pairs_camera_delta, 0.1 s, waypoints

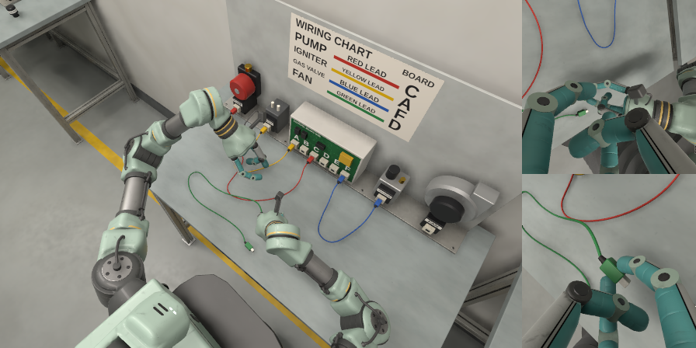R 13 140 995, -17 -7 98, 74 65 18, 23, tips 0 28 103, 18 8 150, -9 4 148. L 9 -14 886, 59 63 50, 70 -9 -71, 35, tips 0 -29 102, 21 -12 147, -21 -12 147. Base. Camera 1896, -3 -52 -85

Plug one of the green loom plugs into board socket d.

R: position x=+27 y=-49 z=-39 rotation rx=+33.3 ry=+14.7 rz=-13.4 grip=-14 thumb thumb_x=+0 thumb_y=+0 thumb_z=-1 index index_x=-7 index_y=-1 index_z=-2 middle middle_x=+9 middle_y=+0 middle_z=-4 | L: position x=+9 y=+11 z=+3 rotation rx=-0.1 ry=+0.4 rz=+0.8 grip=-1 thumb thumb_x=+0 thumb_y=+0 thumb_z=+0 index index_x=+0 index_y=+1 index_z=+0 middle middle_x=+0 middle_y=+0 middle_z=+0 | base forward=+0 left=+0 turn_left=+0.0
